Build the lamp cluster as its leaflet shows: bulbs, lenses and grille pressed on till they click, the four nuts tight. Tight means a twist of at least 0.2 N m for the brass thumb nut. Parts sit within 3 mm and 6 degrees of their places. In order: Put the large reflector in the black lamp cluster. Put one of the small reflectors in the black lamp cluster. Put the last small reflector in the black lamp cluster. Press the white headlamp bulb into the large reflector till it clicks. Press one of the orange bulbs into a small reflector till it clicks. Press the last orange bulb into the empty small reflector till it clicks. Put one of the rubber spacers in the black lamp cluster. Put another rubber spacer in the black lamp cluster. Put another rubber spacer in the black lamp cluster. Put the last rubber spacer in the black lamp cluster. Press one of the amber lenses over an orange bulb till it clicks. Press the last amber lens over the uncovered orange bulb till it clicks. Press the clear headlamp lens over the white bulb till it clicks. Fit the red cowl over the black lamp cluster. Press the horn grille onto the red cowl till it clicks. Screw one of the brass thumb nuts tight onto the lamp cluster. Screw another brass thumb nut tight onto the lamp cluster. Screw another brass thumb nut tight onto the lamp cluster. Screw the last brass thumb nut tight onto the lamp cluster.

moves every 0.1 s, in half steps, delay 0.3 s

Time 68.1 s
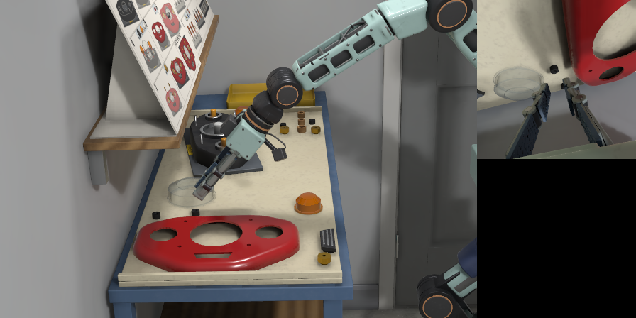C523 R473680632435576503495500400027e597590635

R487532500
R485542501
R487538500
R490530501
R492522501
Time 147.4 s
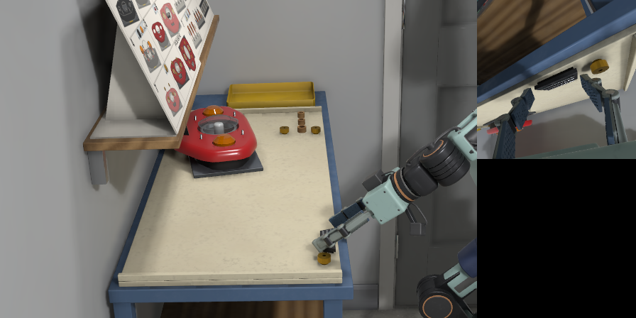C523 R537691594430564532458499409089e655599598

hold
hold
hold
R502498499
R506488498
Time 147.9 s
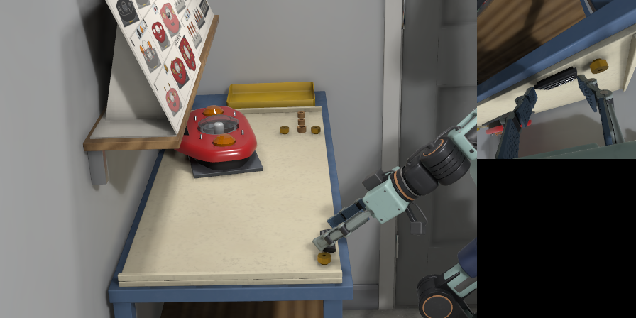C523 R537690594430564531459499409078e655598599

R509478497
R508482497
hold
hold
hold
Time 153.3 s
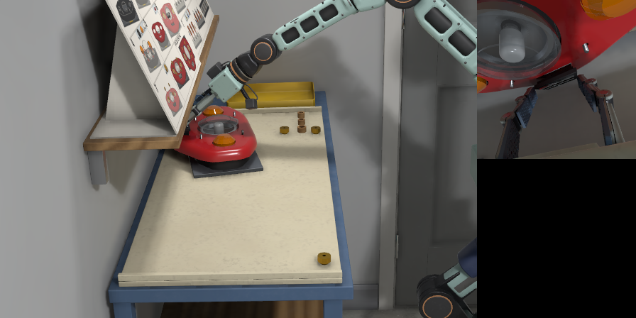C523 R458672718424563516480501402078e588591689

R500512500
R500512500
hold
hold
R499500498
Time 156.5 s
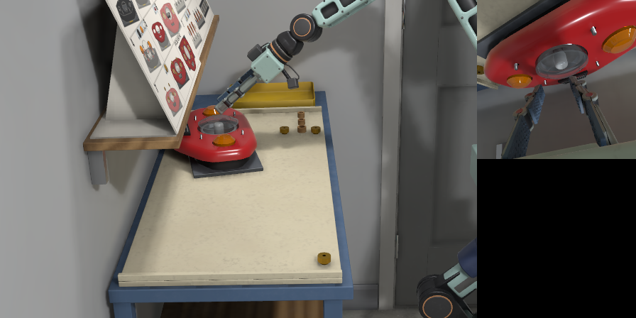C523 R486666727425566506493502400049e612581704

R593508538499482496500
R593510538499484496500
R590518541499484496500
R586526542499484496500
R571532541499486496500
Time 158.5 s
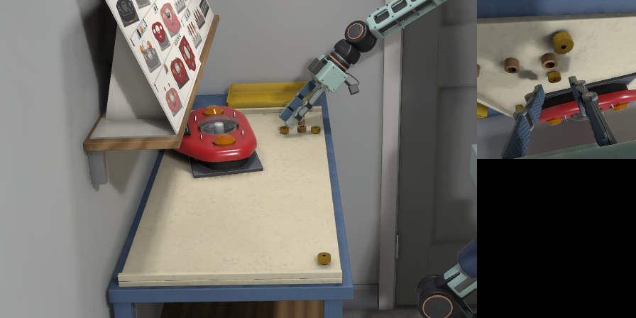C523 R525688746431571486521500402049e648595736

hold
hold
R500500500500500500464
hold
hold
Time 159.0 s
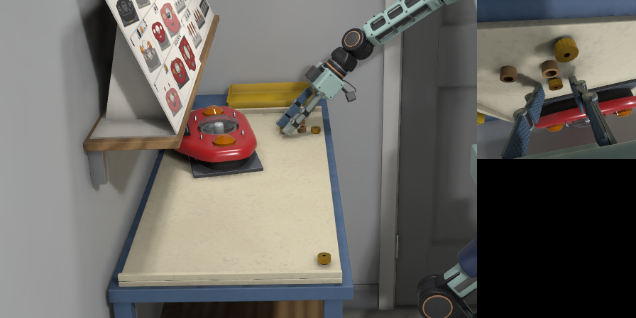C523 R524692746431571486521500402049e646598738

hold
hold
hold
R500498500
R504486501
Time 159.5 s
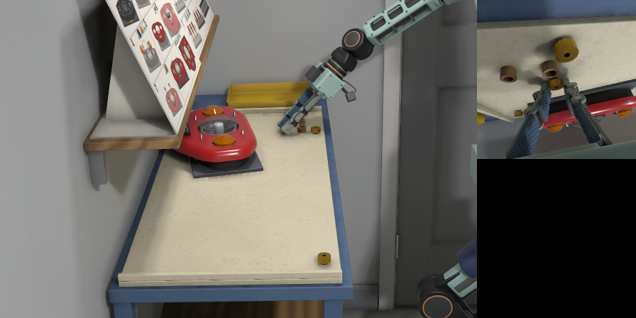C523 R524692746431571486521500402024e646598738

R510474503
R509480501
hold
hold
hold
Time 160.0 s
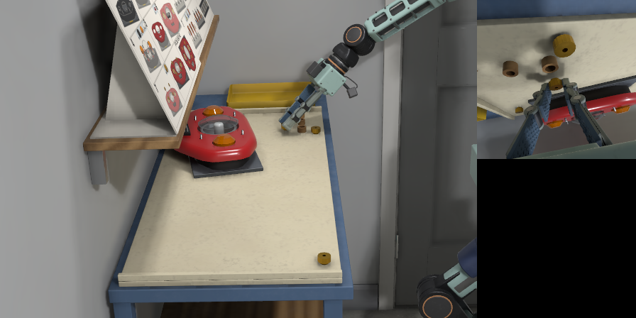C523 R525688746431571486521501402024e647596737

R489480498500504500500
R472458493500508500500
R447446480500512500500
R425444473500514500500
R411446469502516499500
R406450467502516499500
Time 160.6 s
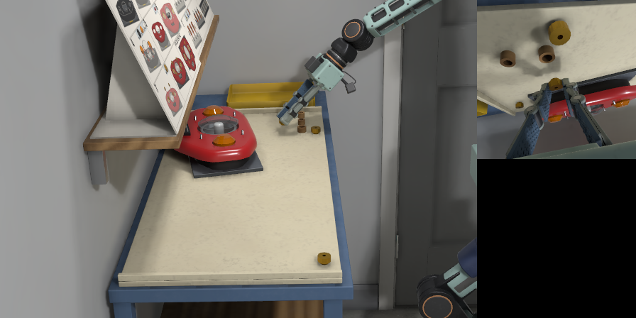C523 R522684745431571488518500402024e645593734

R400460473501518502500
R396466481501518502500
R395474490501516502500
R394478494501516502500
R396494498503518501500
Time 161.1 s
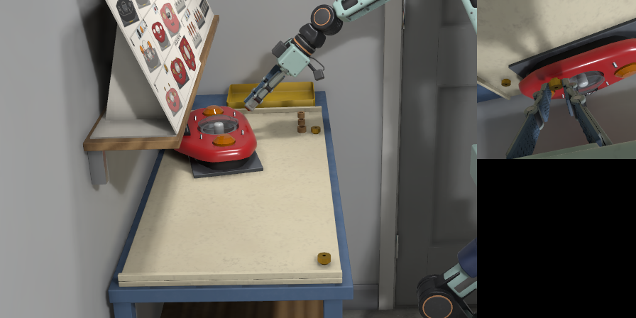C523 R499670738430571498504500400024e625584719

R403510500502516499500
R432524500503512501500
R463532504501508502500
R486522503
hold
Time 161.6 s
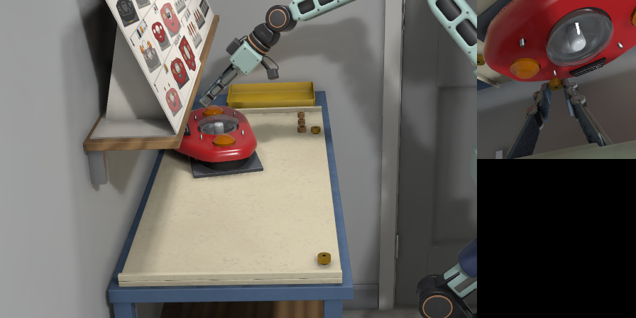C523 R470666735430571508489500401024e600590708

hold
hold
R501502502
hold
R501502502
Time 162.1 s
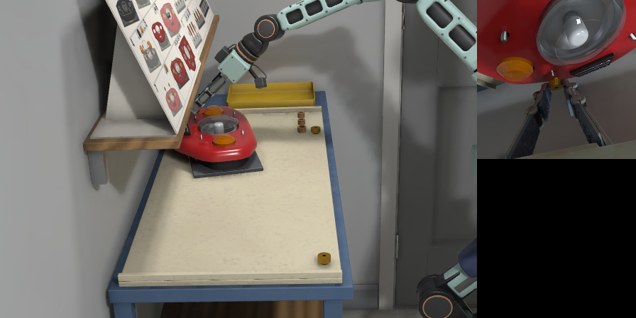C523 R465670736430570510486500401024e594594706

hold
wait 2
R500510500
R500516500
R500514500
hold
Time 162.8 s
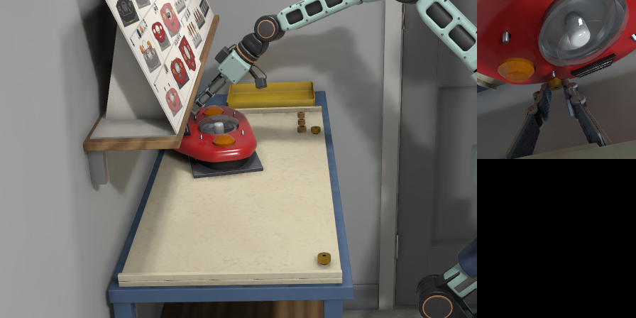C523 R465670736430571510486500401024e594594706

hold
hold
hold
R500496500
hold
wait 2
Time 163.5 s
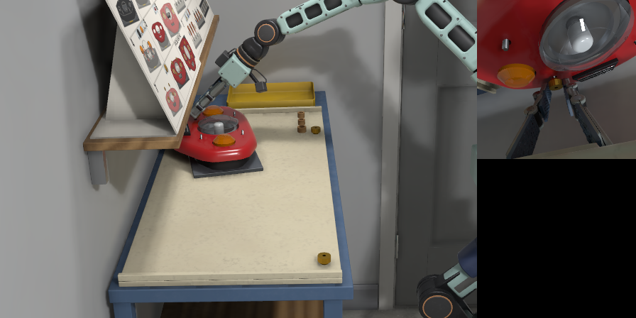C523 R465673736430571510486500401024e594595707

R500504500
R500508500500502500500
R499508498500516500500
R499504498500532500500
R499502496500538500500
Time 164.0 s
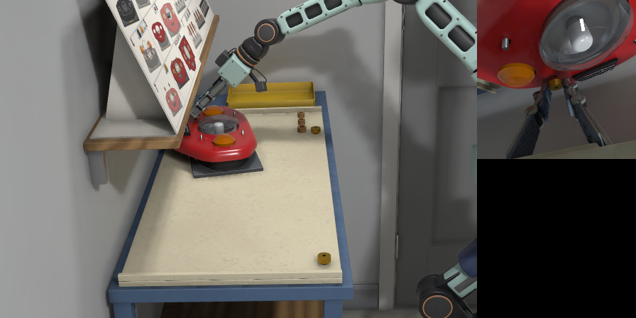C523 R465673736430571510486500401024e594595707

R499502496500536500514
R499500498500522500504
hold
hold
R503502497500500500500
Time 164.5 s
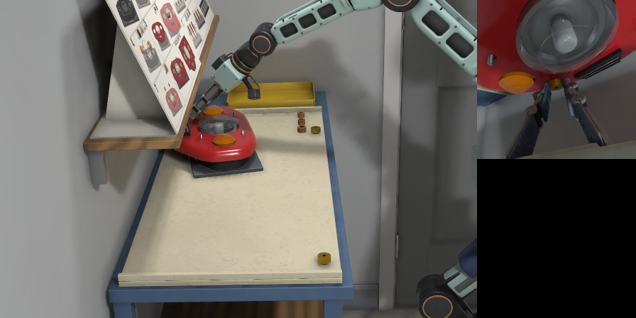C523 R465673735435570529458500409028e587592689

R512504485500506500500
R523504480502510499500
R521502488502508499500
R508500506
R476502527
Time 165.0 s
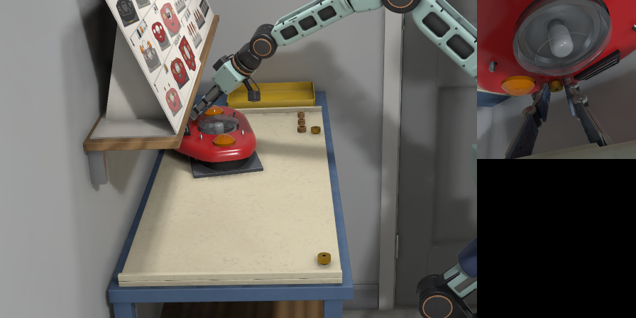C523 R467674734436570532455499411028e587592684

R447502531
R454504520
R482502498
R525498474
R553498469
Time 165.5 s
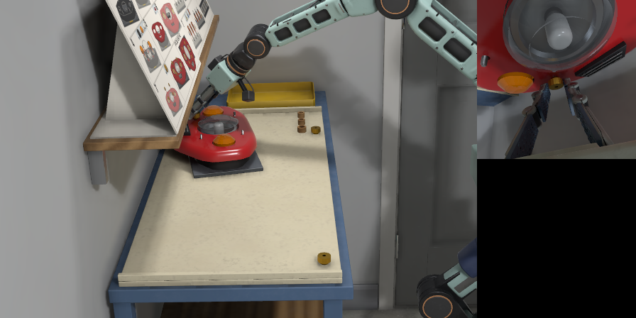C523 R462674737437571533453500412028e584595684

R544498481
R516498503
R477502525
R449502530
R454502520
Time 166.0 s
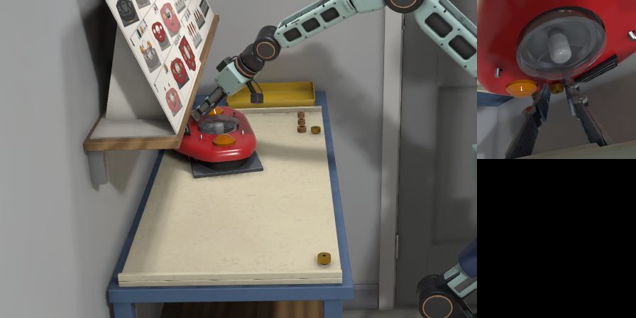C523 R469674733437570534453500412028e587591680

R480500498
R523498475
R553498469
R546498480
R516498503
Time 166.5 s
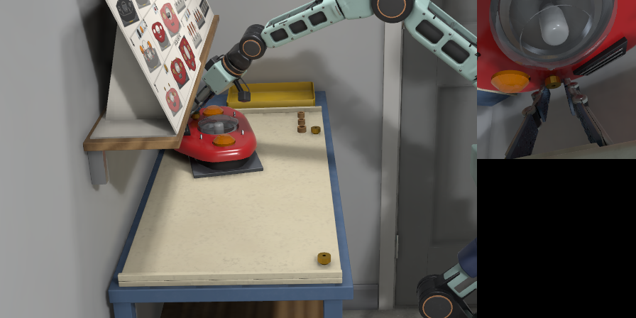C523 R462674737438570534453500412028e582597684

R477502525
R449502530
R454502520
R482502498
R525498474
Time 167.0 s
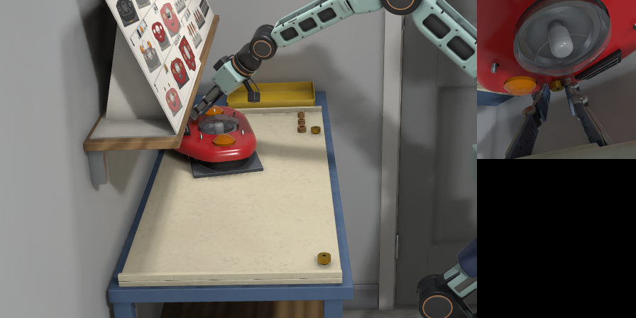C523 R465673736437570534453500412028e586592682

R553498469
R544498481
R518498502
R477502525
R447502531
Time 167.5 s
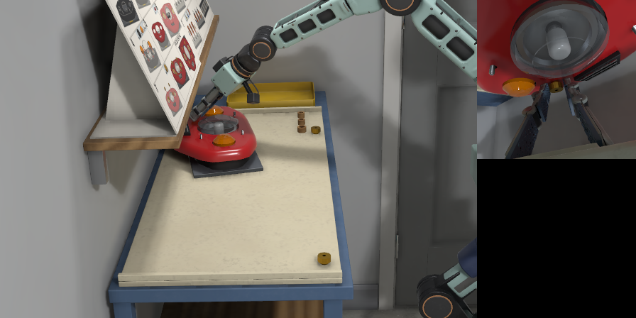C523 R468674733437570534453500412028e586592681

R454502520
R482502498
R525498474
R553498469
R546498480
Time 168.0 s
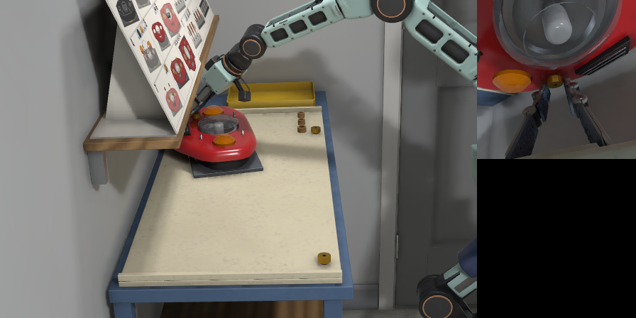C523 R461674738438571534453500412028e582597684

R518500502
R475502526
R447502531
R454502520
R484502497
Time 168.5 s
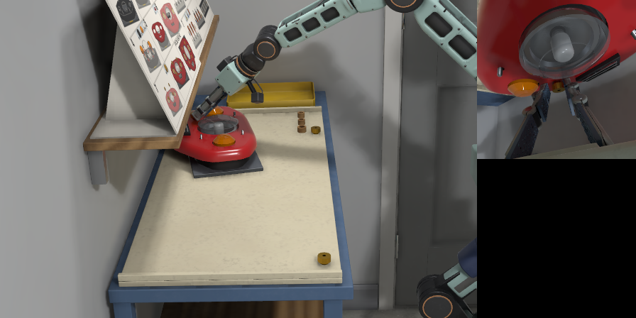C523 R468674734437570534453500412028e587590680

R525498474
R553498469
R546498480
R518498502
R475502526
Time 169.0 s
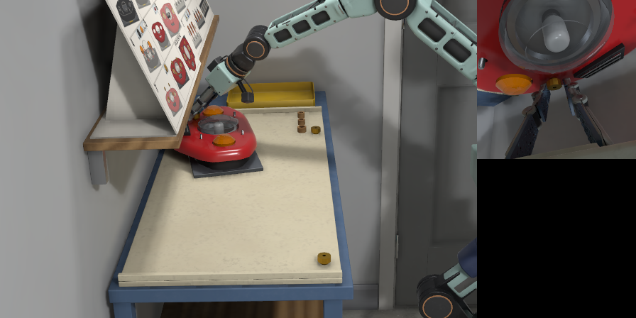C523 R465674735437570534452500412028e584595682

R447502531
R456502519
R484502497
R523498475
R553498469
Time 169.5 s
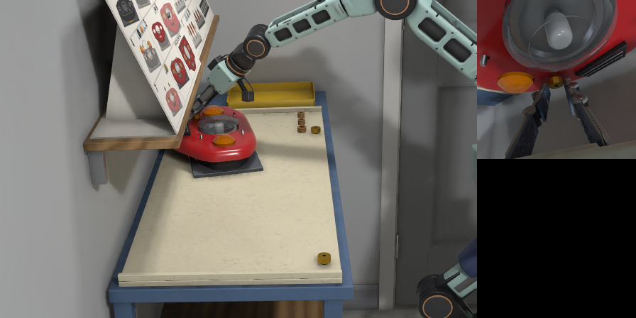C523 R462674737438571534453500412028e584595683

R546498480
R516498503
R475502526
R447502531
R456502519
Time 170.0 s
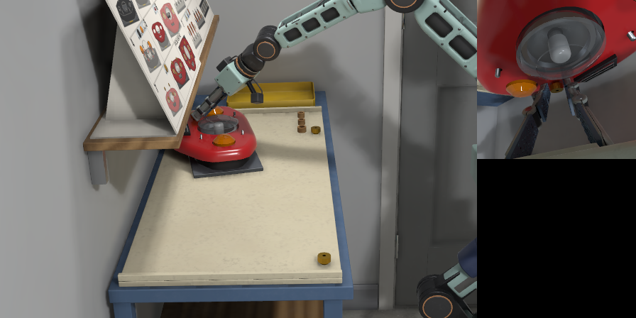C523 R469673733437570534453500412028e587590680

R482502498
R510498486
R528498488
R523498492
R509500497
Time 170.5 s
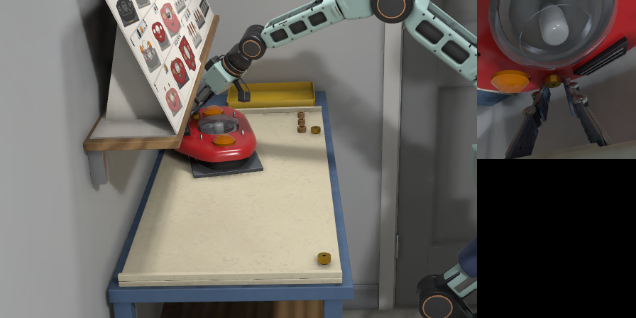C523 R461674737438570534452500412028e582597684

hold
hold
R513498489
R525500481
R524498490
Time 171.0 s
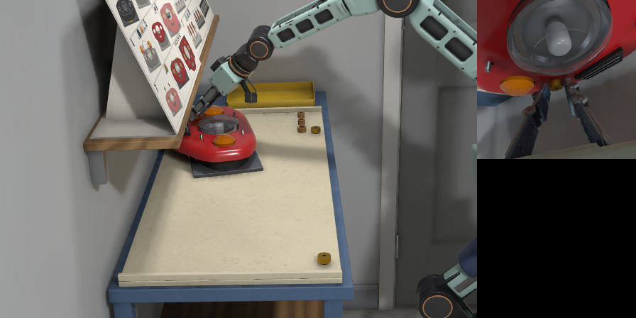C523 R465674735437570534453500412028e585593682

R507500508
R475502526
R447502531
R456502519
R482502498
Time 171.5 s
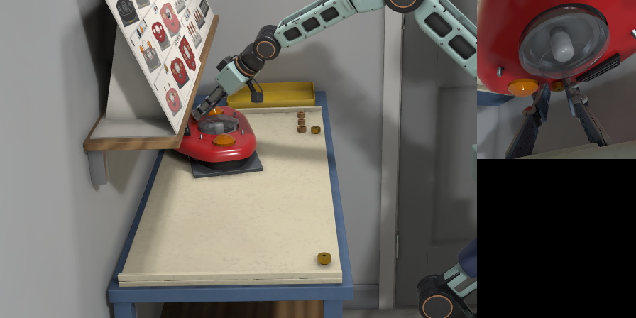C523 R468674734437570534453500412028e587590681

R525498474
R553498469
R546498480
R518500502
R475502526
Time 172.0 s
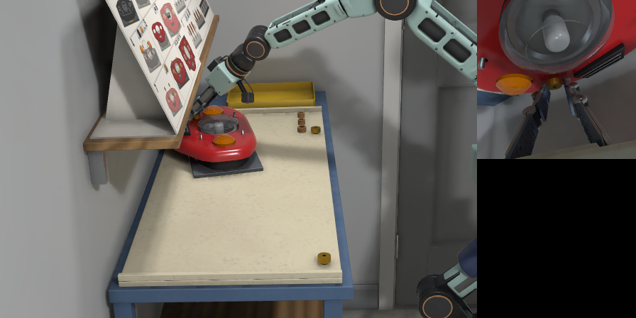C523 R465674735437570534452500412028e584595682

R447502531
R456502519
R482502498
R523498475
R553498469
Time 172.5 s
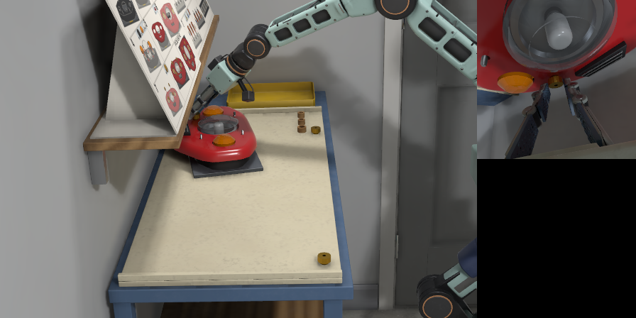C523 R462674737438571534453500412028e584595683

R546498480
R518498502
R475502526
R447502531
R454502520
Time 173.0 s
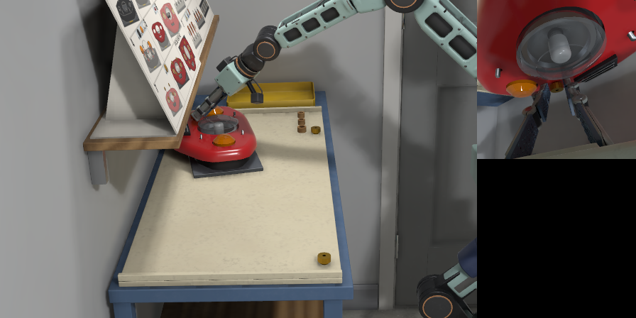C523 R469673733437570534453500412028e587591680

R484502497
R525498474
R553498469
R544498481
R516498503
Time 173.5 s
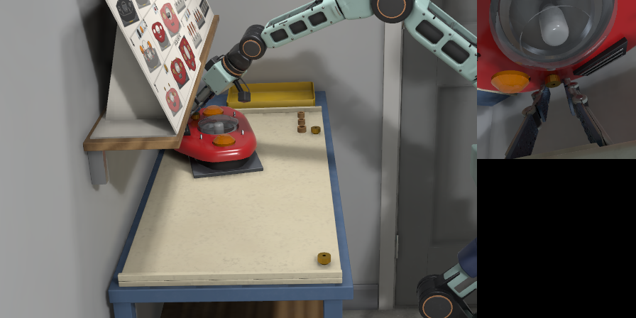C523 R462674737438570534452500412028e582597684

R475502526
R447502531
R454502520
R482502498
R512496485
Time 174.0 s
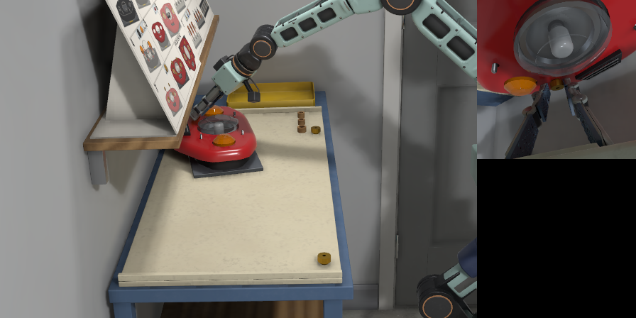C523 R465673736437570534453500412028e586592682

R530498488
R525500492
R508500497
hold
hold
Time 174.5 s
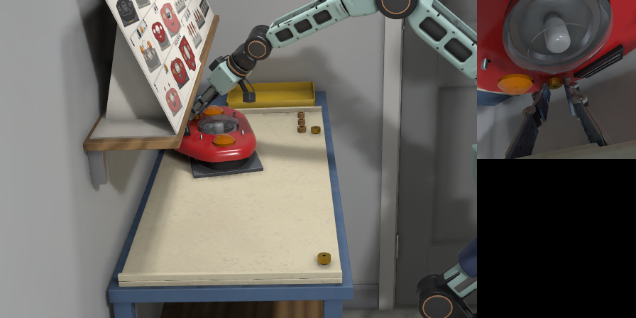C523 R465674735437570534453500412028e584594682

R513500489
R525500481
R524498490
R509500508
R476502527
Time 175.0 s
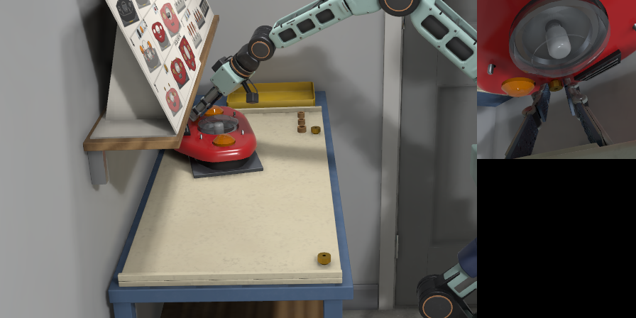C523 R467674734437570534452500412028e585593681

R447502531
R454502520
R484502497
R525498474
R553498469
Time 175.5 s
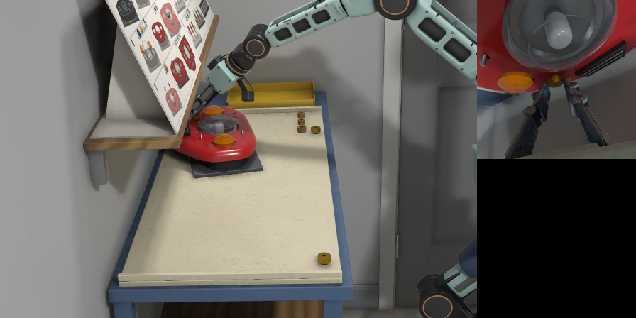C523 R462674738438571534453500412028e584595683

R544498481
R518500502
R475502526
R447502531
R454502520
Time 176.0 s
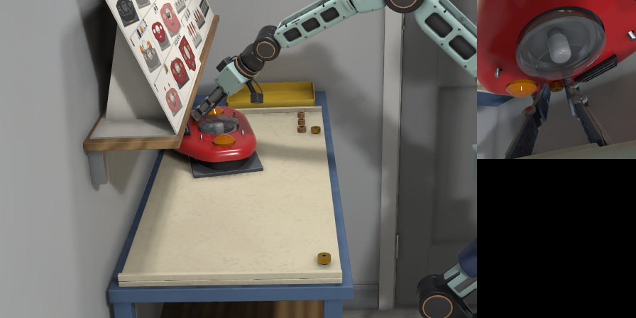C523 R469673733437570534453500412028e587591680

R484502497
R525496474
R552498467
R546498480
R518500502
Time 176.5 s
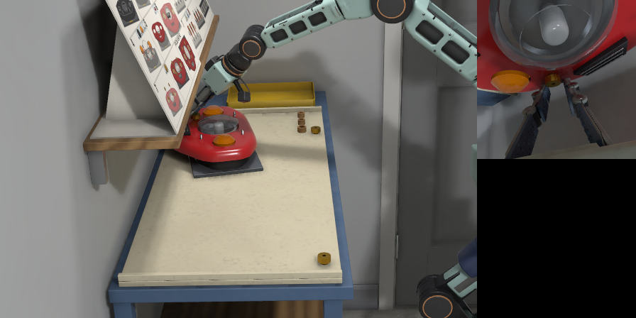C523 R462674737438570534452500412028e582597684

R475502526
R448502533
R455502522
R480502498
R512496485
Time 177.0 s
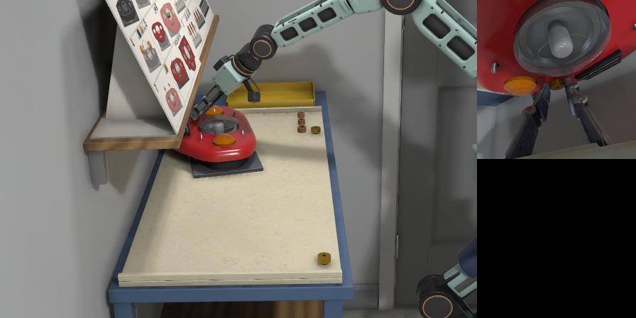C523 R465673736437570533453500412028e586592682

R530500488501498502500
R525502492500486500500
R508502499500476500500
R501500504498470501500
R501498502498468501500
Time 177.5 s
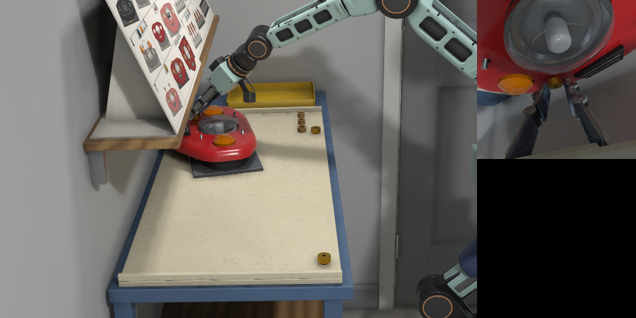C523 R465674735436570533454500411028e584594683

R501498504500468500500
R499500503500470500500
R499498503498482501500
hold
R501500497500498500500
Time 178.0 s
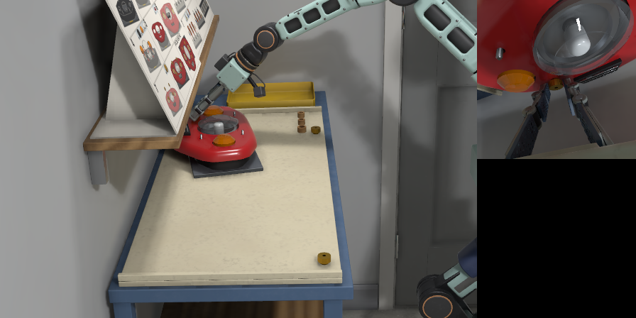C523 R465674736430570515480501402028e592593701

R500500500500500500489
R501500502
hold
hold
hold
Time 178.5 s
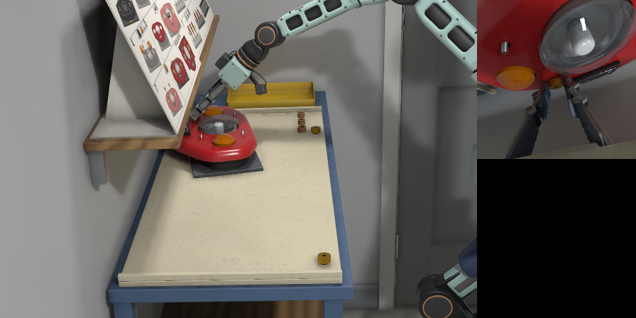C523 R465674736430570511486500401025e594595707

hold
R500502500500502500490
R499502498500516500500
R501504497499532498500
R501504496499540498500
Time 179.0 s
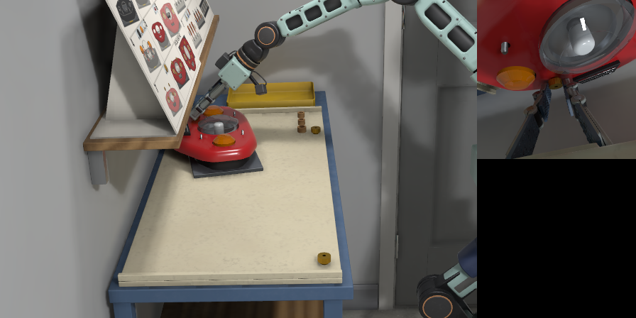C523 R465674736430570511486501401024e594595707

R499504496499542498500
R499502498497542499500e465508411
R499502498498540501500
R499500498498524501500
hold
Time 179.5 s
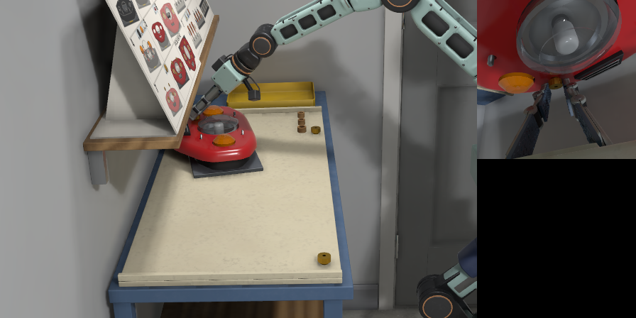C523 R465674736436570531457501409024e587593688

hold
R499502498500518500500
R499502498500532500500
R499500498502524499500
hold
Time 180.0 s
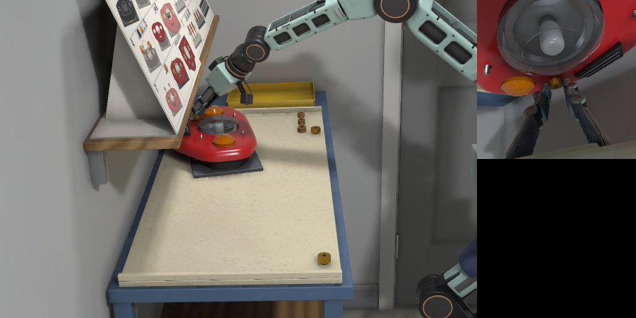C523 R465674735441570540444499417024e583595678

hold
R500500500498514501500
R499500498498526501500
R499500498500530500500
R497500499501528502500
